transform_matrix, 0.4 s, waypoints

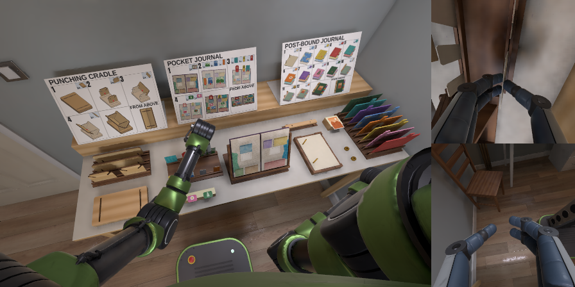R 59 -604 998, -71 -1 -71, 3 100 -4, 21, tips 0 -20 145, 12 18 147, -12 18 146. L 570 -53 894, -8 -6 -99, 99 6 -9, 0, tips 0 8 145, 12 -7 146, -12 -7 147. Base. Camera 101 -14 1703, 52 -9 -85, -18 -98 0
right matrix: -0.707 0.028 -0.706 0.059 0.046 0.999 -0.007 -0.604 0.705 -0.037 -0.708 0.998; gripper: 0.021; thumb: 0.000 -0.020 0.145; index: 0.012 0.018 0.147; middle: -0.012 0.018 0.146
left matrix: -0.067 0.994 -0.083 0.570 0.996 0.062 -0.061 -0.053 -0.056 -0.087 -0.995 0.894; gripper: 0.000; thumb: 0.000 0.008 0.145; index: 0.012 -0.007 0.146; middle: -0.012 -0.007 0.147
base: 0.000 0.000 0.000

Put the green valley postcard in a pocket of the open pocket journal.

right matrix: -0.707 0.028 -0.707 0.059 0.046 0.999 -0.007 -0.604 0.706 -0.037 -0.707 0.998; thumb: 0.000 -0.020 0.146; index: 0.012 0.019 0.147; middle: -0.012 0.019 0.146
left matrix: -0.067 0.994 -0.084 0.570 0.996 0.062 -0.061 -0.052 -0.055 -0.088 -0.995 0.904; thumb: 0.000 0.002 0.142; index: 0.012 -0.003 0.145; middle: -0.012 -0.002 0.145
